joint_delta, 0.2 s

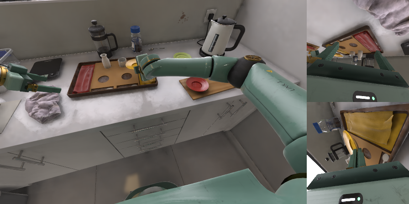R joints 89 23 -92 90 45 -68 3, 681 -49 90, 81 17 -56, -55 -12 -83, 2. L joints 103 68 -96 92 126 -60 -15, 593 334 131, 44 -47 -77, 73 68 0, 109. Torso joints 273. Base. Head -12 52. Camera 167 -15 450, 60 -13 -79, -21 -98 0

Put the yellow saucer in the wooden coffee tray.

R486442498458498500495498 L500500500500500500500500 B500500500 E500500
